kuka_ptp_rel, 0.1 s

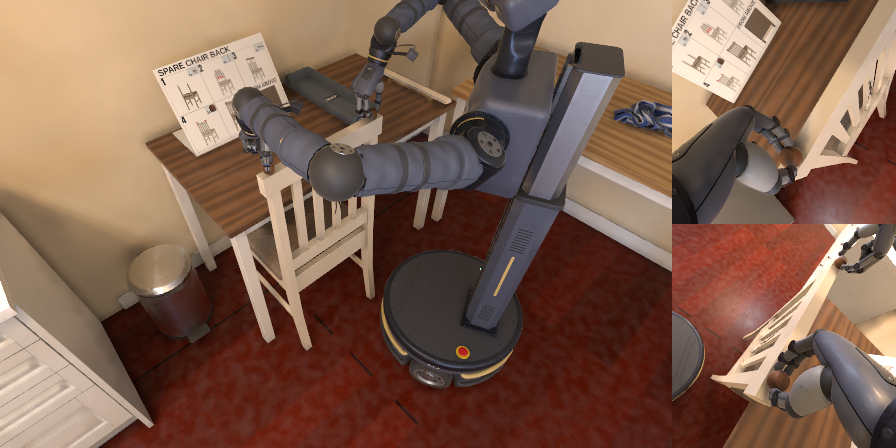R joints 115 44 -103 125 103 -59 11, 393 -78 970, -7 -19 -98, 37 91 -20, 23, tips 15 27 124, 24 63 125, 7 65 125, -10 42 56, -22 41 51. L joints 119 52 -119 91 117 -61 -21, 559 260 971, -12 16 -98, -60 77 20, 22, tips 12 -27 124, 24 -64 125, 6 -64 125, -10 -42 56, -22 -41 52. Torso joints 606. Base. Camera 52 943 1641, 28 -61 -74, -92 -40 -2

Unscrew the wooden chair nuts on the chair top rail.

R: PTP_REL {A1 -2.31, A2 -0.91, A3 1.97, A4 -2.60, A5 4.44, A6 -2.88, A7 -13.24}
R: GRIP(8.0)
R: SET_little({little_x -0.4, little_y 1.0, little_z -0.2})
L: PTP_REL {A1 2.70, A2 -0.62, A3 -3.15, A4 2.67, A5 -5.10, A6 1.42, A7 14.96}
L: GRIP(7.0)
